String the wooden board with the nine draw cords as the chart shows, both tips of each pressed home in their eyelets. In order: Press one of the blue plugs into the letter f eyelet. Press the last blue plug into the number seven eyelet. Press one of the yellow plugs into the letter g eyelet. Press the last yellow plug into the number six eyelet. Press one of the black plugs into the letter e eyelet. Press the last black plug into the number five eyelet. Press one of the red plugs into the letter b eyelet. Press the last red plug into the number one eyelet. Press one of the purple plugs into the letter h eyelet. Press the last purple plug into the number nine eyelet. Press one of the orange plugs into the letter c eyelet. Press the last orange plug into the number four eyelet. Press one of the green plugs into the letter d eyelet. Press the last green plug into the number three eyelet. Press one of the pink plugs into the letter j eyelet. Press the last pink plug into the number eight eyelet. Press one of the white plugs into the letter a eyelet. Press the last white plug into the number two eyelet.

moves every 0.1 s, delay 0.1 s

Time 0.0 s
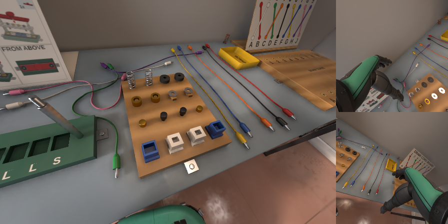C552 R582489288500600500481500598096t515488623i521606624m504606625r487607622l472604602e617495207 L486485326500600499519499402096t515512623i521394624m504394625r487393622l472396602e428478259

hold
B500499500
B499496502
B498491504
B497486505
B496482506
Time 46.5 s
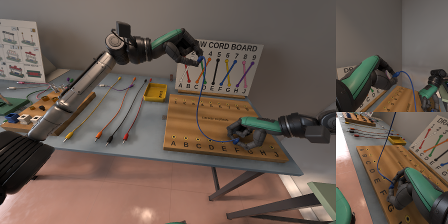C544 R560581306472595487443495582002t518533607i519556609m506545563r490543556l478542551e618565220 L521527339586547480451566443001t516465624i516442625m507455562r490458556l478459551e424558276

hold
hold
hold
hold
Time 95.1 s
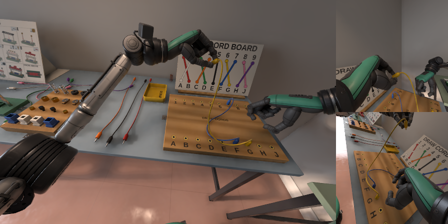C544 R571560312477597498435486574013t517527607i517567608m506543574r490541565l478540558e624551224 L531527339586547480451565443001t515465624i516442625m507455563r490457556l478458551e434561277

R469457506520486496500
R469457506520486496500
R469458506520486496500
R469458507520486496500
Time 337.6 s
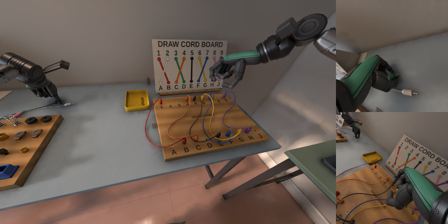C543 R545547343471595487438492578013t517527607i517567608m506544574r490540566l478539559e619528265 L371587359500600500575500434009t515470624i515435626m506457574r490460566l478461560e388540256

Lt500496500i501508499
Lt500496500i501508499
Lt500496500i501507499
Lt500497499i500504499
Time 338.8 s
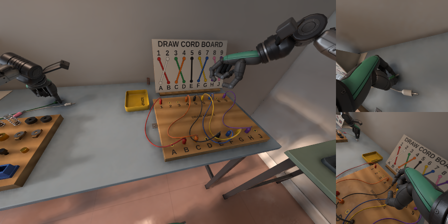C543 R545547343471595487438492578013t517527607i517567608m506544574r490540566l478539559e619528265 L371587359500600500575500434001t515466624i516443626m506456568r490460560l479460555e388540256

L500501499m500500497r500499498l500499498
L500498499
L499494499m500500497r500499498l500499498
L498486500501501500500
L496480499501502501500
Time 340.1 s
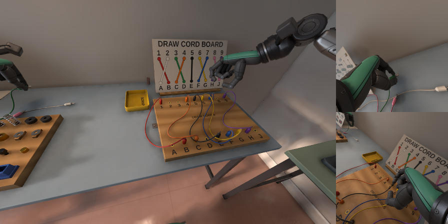C543 R545547343471595487438492578013t517527607i517567608m506544574r490540566l478539559e619528264 L356562349488598519555522419001t515466624i516443626m506455562r490457556l478459551e376535236

L484463470510509506500
L490463468510507505500
L496461467510507504500
L499461466510507503500
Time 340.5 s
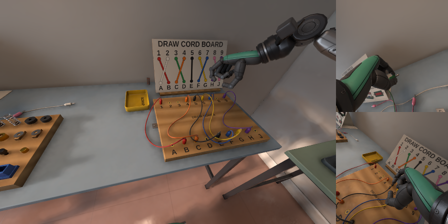C543 R545547343471595487438492578013t517527607i517567608m506544574r490540566l478539559e619528264 L349546337483592535541539418001t515466624i516443626m506455562r490457556l478459551e372532217

L500461465509506503500
L500461465509506503500
L500461466509506503500e505495465
L500461466509506503500e507499467
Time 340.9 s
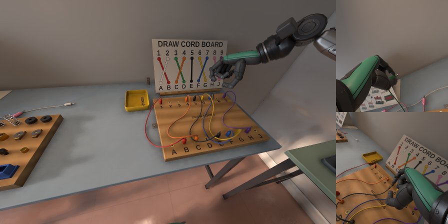C543 R545547343471595487438492578013t517527607i517567608m506544574r490540566l478539559e619528265 L349529323482585550531553421001t515466624i516443626m506455562r490457556l478459551e372528199

L501462466509506503500e508501470
L500462466509506503500
L501461469508505502500
L501461473507504502500t502487496
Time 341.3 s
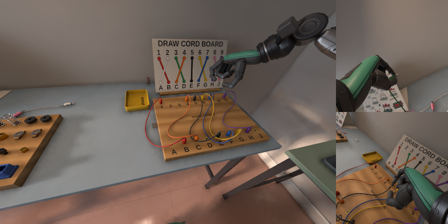C543 R545547343471595487438492578013t517527607i517567608m506544574r490540566l478539559e619528264 L349511308482576563521565427001t515466624i516443626m506455562r490457556l478459551e376528186

L502463479506503502500
L503464483505502501500
L504464487504501500500
L504463489504501501500
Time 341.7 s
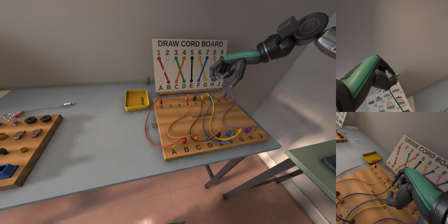C543 R545547343471595487438492578013t517527607i517567608m506544574r490540566l478539559e619528265 L350494299483569570516572433001t515465624i516443626m506455562r490457556l478459551e377528182

L504464489504500501500
L504464489504500501500
L504464489504500501500
L505464489504500501500
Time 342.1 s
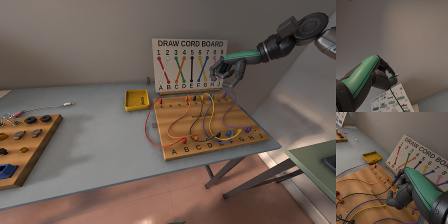C543 R545547343471595487438492578013t517527607i517567608m506544574r490540566l478539559e619528264 L352478294483564574515576437001t515465624i516443626m506455562r490457556l478459551e376527187

L505464489504500501500
L504464489504500500500
L503467490503500500500
L503471491503499501500
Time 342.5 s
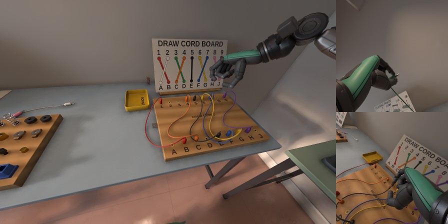C543 R545547343471595487438492578013t517527607i517567608m506544574r490540566l478539559e619528264 L354462290483560578514580442001t515465624i516443626m506455562r490457556l478459551e373526196

L503479494
L502486496501500501500e501494510
L501493497
L500497498501500500500
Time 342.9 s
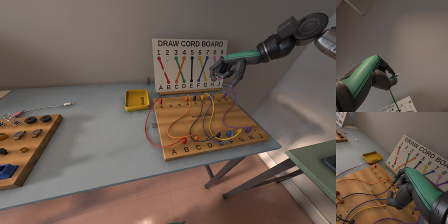C543 R545547343471595487438492578013t517527607i517567608m506544574r490540566l478539559e619528264 L355453287482558579513582444001t515465624i516443626m506455562r490457556l478459551e372523205

L500500500
hold
hold
hold
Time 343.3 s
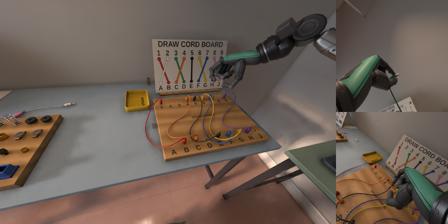C543 R545547343471595487438492578013t517527607i517567608m506544574r490540566l478539559e619528265 L355453287482557580513582444001t515465624i516443626m506455562r490457556l478459551e372523205

hold
hold
hold
hold
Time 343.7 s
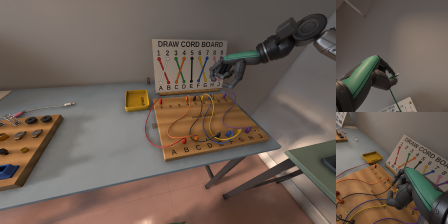C543 R545547343471595487438492578013t517527607i517567608m506544574r490540566l478539559e619528265 L355453287482557580513582444001t515465624i516443626m506455562r490457556l478459551e372523205

hold
hold
hold
hold
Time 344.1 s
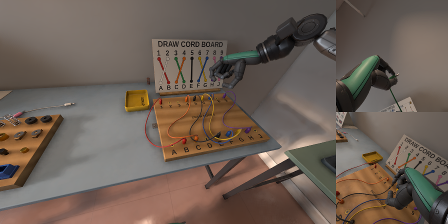C543 R545547343471595487438492578013t517527607i517567608m506544574r490540566l478539559e619528265 L355453287482557580513582444001t515465624i516443626m506455562r490457556l478459551e372523205

hold
hold
hold
hold
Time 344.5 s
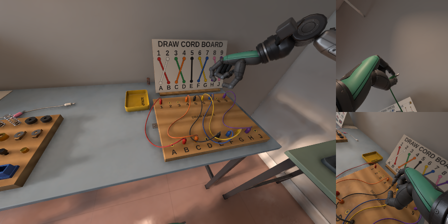C543 R545547343471595487438492578013t517527607i517567608m506544574r490540566l478539559e619528265 L355453287482557580513582444001t515465624i516443626m506455562r490457556l478459551e372523205

hold
hold
L507500502
L515500505
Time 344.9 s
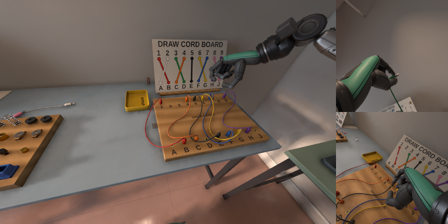C543 R545547343471595487438492578013t517527607i517567608m506544574r490540566l478539559e619528265 L355453287482557580513582444001t515465624i516443626m506455562r490457556l478459551e372523205

L526499509
L536499513
L543500517
L547500518
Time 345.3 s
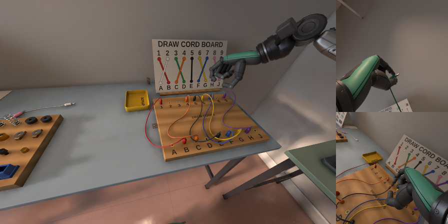C543 R545547343471595487438492578013t517527607i517567608m506544574r490540566l478539559e619528265 L365453291481557580513582444001t515465624i516443626m506455562r490457556l478459551e372523207

L549500518
L549499518
L549499518e504489526
L549499518
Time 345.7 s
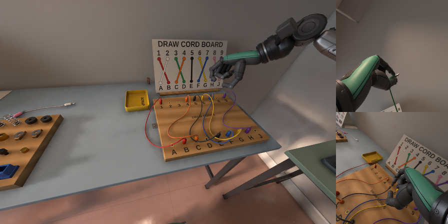C543 R545547343471595487438492578013t517527607i517567608m506544574r490540566l478539559e619528265 L386453299481557580513582444001t515465624i516443626m506455562r490457556l478459551e373520216

L549499517
L549500518
L548500518
L547502517e514484528
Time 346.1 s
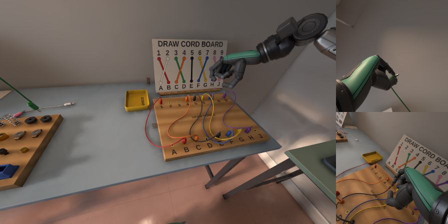C543 R545547343471595487438492578013t517527607i517567608m506544574r490540566l478539559e619528265 L408452307481557580513582444001t515465624i516443626m506455562r490457556l478459551e376514230

L539509514499500500500
L529517510498500499500
L517528507497501499500
L508537504496501499500
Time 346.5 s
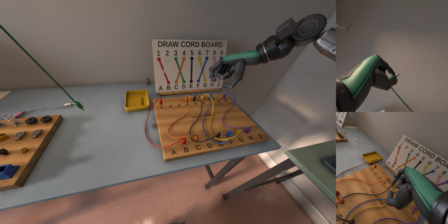C543 R545547343471595487438492578013t517527607i517567608m506544574r490540566l478539559e619528265 L425457313481558579513581443001t515465624i516443626m506455562r490457556l478459551e381510240

L504541502496500499500
L506542501495499499500e493512490
L513541501494497498500
L521539502494496498500
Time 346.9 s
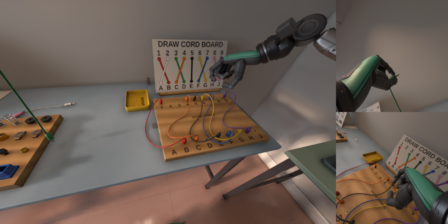C543 R545547343471595487438492578013t517527607i517567608m506544574r490540566l478539559e619528265 L428474314482563575515577438001t515465624i516443626m506455562r490457556l478459551e378516237

L527537504494494498500
L531536504493493498500
L533535504493493497500
L533535504493493497500e522491531
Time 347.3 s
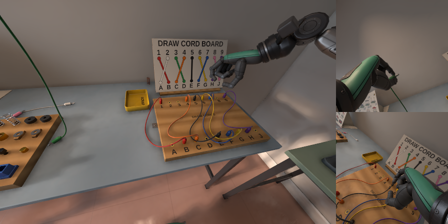C543 R545547343471595487438492578013t517527607i517567608m506544574r490540566l478539559e619528264 L439491315478570568523571433001t515465624i516443626m506455562r490457556l478459551e382515245

L533535504493494498500e524484526
L533534503493494498500e525477519
L530536505492492497500e527474517
L526535509492490496500e528475516
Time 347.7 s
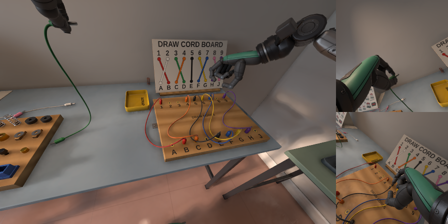C543 R545547343471595487438492578013t517527607i517567608m506544574r490540566l478539559e619528265 L453507317475577558532563430001t515465624i516443626m506455562r490457556l478459551e392509257

L518535514492488495500e528477513
L509535519492485493500e526483512
L501534524492482492500e526489513
L496535527491480491500e525493513
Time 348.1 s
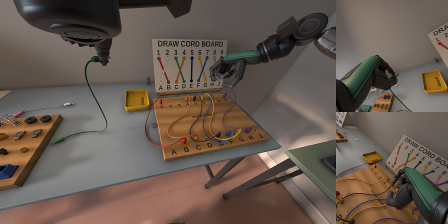C543 R545547343471595487438492578013t517527607i517567608m506544574r490540566l478539559e619528265 L461523322471585544550552431001t515465624i516443626m506455562r490457556l478459551e404500263

L494535529491480491500e525494512
L494535529491480491500e526494511
L491534527492480491500e525494509
L488533526493480491500e523498509
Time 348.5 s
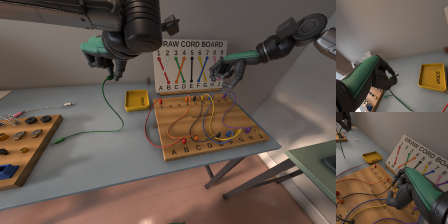C543 R545547343471595487438492578013t517527607i517567608m506544574r490540566l478539559e619528264 L458539333473593523575536444001t515465624i516443626m506455562r490457556l478459551e415497269

L483532524496482491500e516507511
L479531523497483492500e506517511
L475531522498484492500e502522512
L474531521499485493500
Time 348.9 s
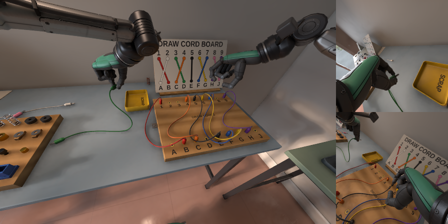C543 R545547343471595487438492578013t517527607i517567608m506544574r490540566l478539559e619528265 L451553344480598508592521467001t515465624i516443626m506455562r490457556l478459551e422500273

L474530520500485493500
L474531520499484493500
L473531520499484493500
L474531519499485494500
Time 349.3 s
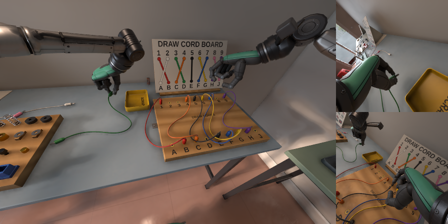C543 R545547343471595487438492578013t517527607i517567608m506544574r490540566l478539559e619528265 L440567353490599503599510489001t515465624i516443626m506455562r490457556l478459551e424511278

L477529517500487494500
L481526514500489495500
L487522510500492497500
L493518506500496499500
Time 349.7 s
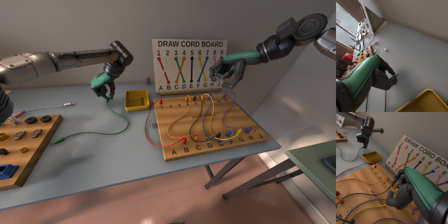C543 R545547343471595487438492578013t517527607i517567608m506544574r490540566l478539559e619528264 L431580360499600500599501510001t515465624i516443626m506455562r490457556l478459551e429522282

L498511503
L500506500
L500503499501500500500
hold
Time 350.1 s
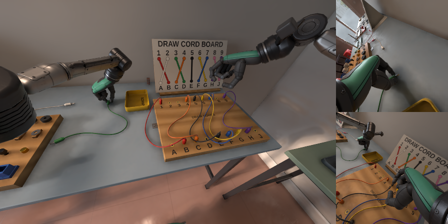C543 R545547343471595487438492578013t517527607i517567608m506544574r490540566l478539559e619528264 L429586361500600500599500514001t515465624i516443626m506455562r490457556l478459551e432527283

L500500500i502511497
hold
hold
hold
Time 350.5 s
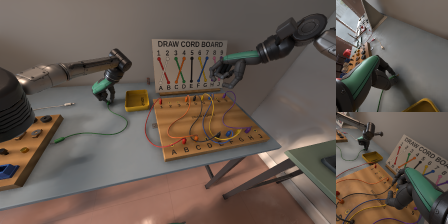C543 R545547343471595487438492578013t517527607i517567608m506544574r490540566l478539559e619528265 L429586361500600500599500514001t515465624i516443626m506455562r490457556l478459551e431527283

hold
hold
hold
hold
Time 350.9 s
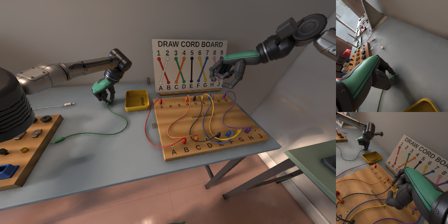C543 R545547343471595487438492578013t517527607i517567608m506544574r490540566l478539559e619528265 L429586361500600500599500514001t515465624i516443626m506455562r490457556l478459551e431527283

hold
hold
hold
hold
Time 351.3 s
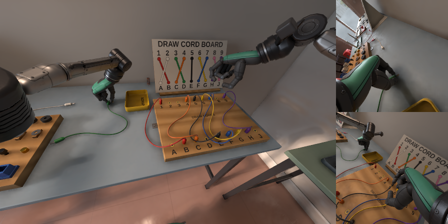C543 R545547343471595487438492578013t517527607i517567608m506544574r490540566l478539559e619528265 L429586361500600500599500514001t515465624i516443626m506455562r490457556l478459551e431527283

hold
R495497498502498500500 Lt501493498i501506498
R489493496505496500500 Lt500499500i500501500
R481489493509492499500 Lt500501500i500499500
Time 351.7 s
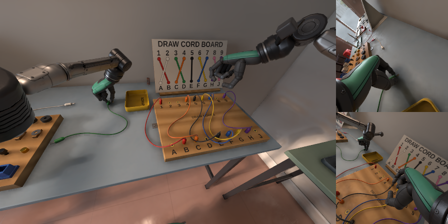C543 R544547343471595487437491577013t517527607i517567608m506544574r490540566l478539559e619528265 L429586361500600500599500514001t515465624i516443626m506455562r490457556l478459551e431527283

R474485490512489499500 Lt500501500i500498500
R468481487514487499500 Lt500502500i500498500
R464479485516485499500 Lt500502500i499497500
R462478485517484499500 L500498500t500507499i499490499m500500502r500502502l500501502
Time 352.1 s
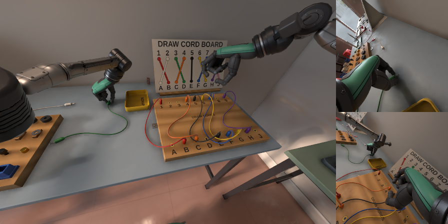C543 R534541339474596499426480565013t517527607i517567608m506544574r490540566l478539559e618527266 L429586361500600500599500514004t515468625i516442626m506455562r490457556l478459551e431527283

R462479485517484499500 L499494500t500506500i498489499m500501507r500502506l501502505
R463478485518484499500 L499486499t500503500i499493499m500501505r500500505l500501504
R463478485518484499500e490491513 L498481496500501500500t500499500i499500500m500501507r500500503e493485498
R463479484517485499500 L496479490500505500500i500502500m500500505r500500502l500500502
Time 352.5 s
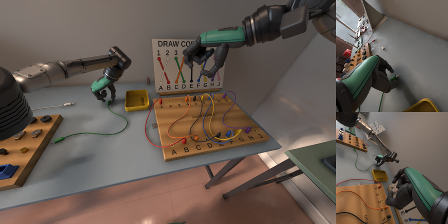C543 R518531333473595519413468538013t517527607i517567608m506544574r490540566l478539559e615525272 L429584361500600500599500514015t515474624i515432625m506456568r490459561l478460555e431525282

R463479484517485499500 L492480481500509500500m500500505r500500502
R464480485517484499500 L486483471500514500500i500502500r500500502
R465480486516485499500 L482488463500518500500r500500502l501500502
R468482487515486499500 L481491457500521500500r500500502e444480461
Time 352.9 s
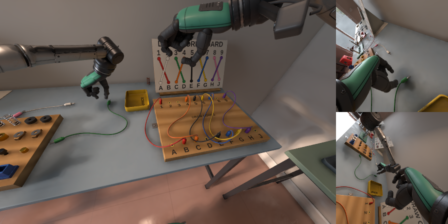C543 R502522327469588536407464507013t517527607i517567608m506544574r490540566l478539559e609521279 L425575354500600501600500501012t515472624i515433625m507457573r490459563l478460557e416516276

R472484488514488499500 L480491455499522500500r500500502
R479488491510491500500 L479491453499523500500l500500501
R486491494506494500500 L479492453499523500500m500500501r500501501
R493496497503497500500 L479493453499523500500
